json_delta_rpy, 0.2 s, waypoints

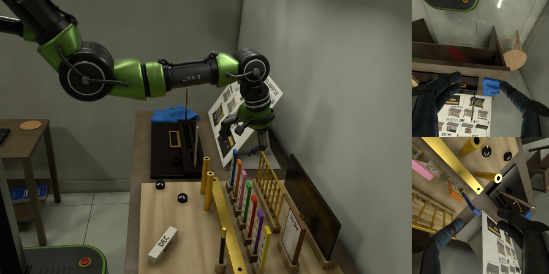R 649 -127 968, -17 40 -90, -76 53 38, 59, tips 0 -39 145, 12 37 146, -12 37 146. L 232 295 960, 48 0 -88, 0 100 0, 67, tips 0 42 146, 12 -41 147, -12 -42 147. Base. Camera 413 -915 1423, 16 86 -48, 99 -14 7

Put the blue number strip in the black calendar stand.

{"right": {"position": {"x": -0.1, "y": 2.7, "z": -19.4}, "rotation": {"roll": 0.1, "pitch": 0.5, "yaw": -1.0}, "thumb": {"thumb_x": 0.0, "thumb_y": 0.0, "thumb_z": -0.2}, "index": {"index_x": 0.0, "index_y": -0.2, "index_z": 0.1}, "middle": {"middle_x": 0.0, "middle_y": -0.2, "middle_z": 0.1}}, "left": {"position": {"x": 0.2, "y": 0.0, "z": -0.1}, "thumb": {"thumb_x": 0.0, "thumb_y": 0.1, "thumb_z": 0.2}, "index": {"index_x": 0.0, "index_y": -0.4, "index_z": 0.7}, "middle": {"middle_x": 0.0, "middle_y": -0.2, "middle_z": 0.2}}, "base": {"forward": 0.0, "left": 0.1, "turn_left": 0.0}}
